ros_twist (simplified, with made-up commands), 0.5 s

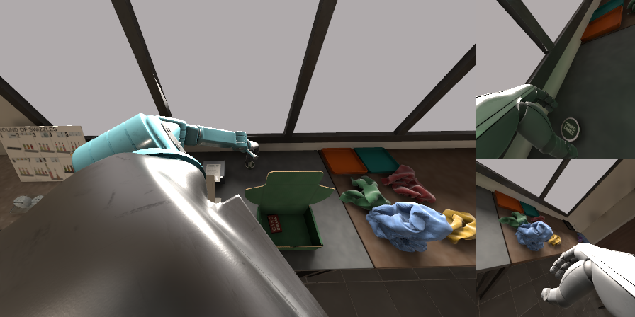R 422 -256 1113, 9 0 -100, 100 -1 9, 32, tips 15 23 124, 21 70 125, 4 70 125. L 428 506 953, 0 -1 -100, -91 -43 1, 79, tips 15 0 125, 21 -94 126, 4 -94 125. Base. Head 57 49. Camera 59 66 1599, 36 55 -75, 84 -54 0

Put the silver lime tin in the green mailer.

right_twist: {linear: {x: 0.000, y: 0.000, z: 0.000}, angular: {x: 0.00, y: 0.00, z: 0.00}}
right_gripper: {position: 0.031}
right_thumb: {thumb_x: 0.000, thumb_y: 0.000, thumb_z: 0.000}
right_index: {index_x: 0.000, index_y: 0.000, index_z: 0.000}
right_middle: {middle_x: 0.000, middle_y: 0.000, middle_z: 0.000}
left_twist: {linear: {x: 0.007, y: 0.027, z: -0.043}, angular: {x: 0.00, y: 0.00, z: 0.09}}
left_gripper: {position: 0.079}
left_thumb: {thumb_x: 0.000, thumb_y: 0.000, thumb_z: 0.000}
left_index: {index_x: 0.000, index_y: 0.000, index_z: 0.000}
left_middle: {middle_x: 0.000, middle_y: 0.000, middle_z: 0.000}
cmd_vel: {linear: {x: 0.000, y: 0.000}, angular: {z: 0.000}}
head: {pan: 0.00, tilt: 0.00}
